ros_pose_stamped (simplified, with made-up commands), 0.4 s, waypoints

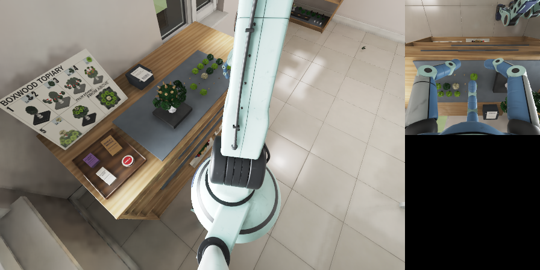R 168 -428 1001, 0 0 -100, 60 80 0, 51, tips 0 -34 147, 29 17 146, -29 17 147. Base. Head -60 62. Camera 0 155 1554, 23 -41 -88, -87 -50 0
pose: {position: {x: 0.1680, y: -0.4283, z: 1.0012}, orientation: {x: 0.317, y: 0.948, z: 0.002, w: 0.001}}
gripper: {position: 0.0514}
thumb: {thumb_x: 0.0000, thumb_y: -0.0338, thumb_z: 0.1469}
index: {index_x: 0.0291, index_y: 0.0169, index_z: 0.1463}
middle: {middle_x: -0.0292, middle_y: 0.0167, middle_z: 0.1466}
base: {forward: 0.0000, left: 0.0000, turn_left: 0.000}
head: {pan: -1.047, tilt: 1.082}

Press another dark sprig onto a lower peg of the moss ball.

pose: {position: {x: 0.1679, y: -0.4289, z: 1.0009}, orientation: {x: 0.317, y: 0.948, z: 0.002, w: 0.001}}
gripper: {position: 0.0513}
thumb: {thumb_x: 0.0000, thumb_y: -0.0340, thumb_z: 0.1469}
index: {index_x: 0.0286, index_y: 0.0167, index_z: 0.1463}
middle: {middle_x: -0.0288, middle_y: 0.0164, middle_z: 0.1465}
base: {forward: -0.0120, left: -0.0347, turn_left: -0.013}
head: {pan: -1.045, tilt: 1.081}
